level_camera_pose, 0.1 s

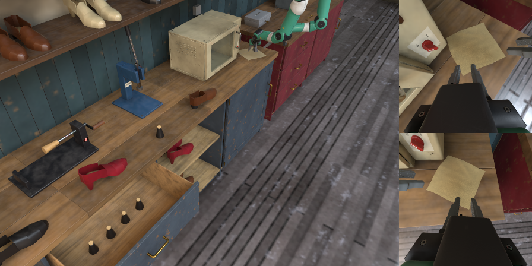R 539 1148 2403, -44 79 43, 70 0 72, 26. L 412 1148 2342, -6 79 61, 100 0 10, 26. Base. Camera 2139, 0 65 76, 100 0 0
R635787851456579543570500572026 L603787835494579561600500510026 B500500500

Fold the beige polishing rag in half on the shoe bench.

R635793851456579543570500572026 L603793835
